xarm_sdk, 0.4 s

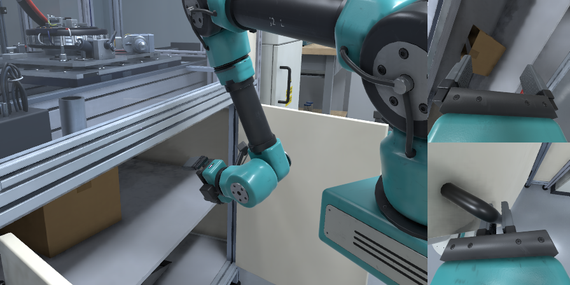R 540 -312 215, 43 68 -59, 85 -53 0, 14. L 618 192 223, 95 18 -26, -13 -52 -84, 94. Camera -223 601 607, 85 -45 -29, -47 -88 0
right.set_servo_cartesian([540.4, -312.4, 215.3, 179.5, -53.9, 58.5])
right.set_gripper_position(126)
left.set_servo_cartesian([618.2, 192.3, 223.1, -107.2, -28.0, -71.1])
left.set_gripper_position(850)

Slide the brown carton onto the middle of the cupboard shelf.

right.set_servo_cartesian([554.9, -332.6, 214.4, 180.1, -53.6, 58.5])
right.set_gripper_position(2)
left.set_servo_cartesian([648.5, 191.2, 201.5, -93.9, -35.6, -80.7])
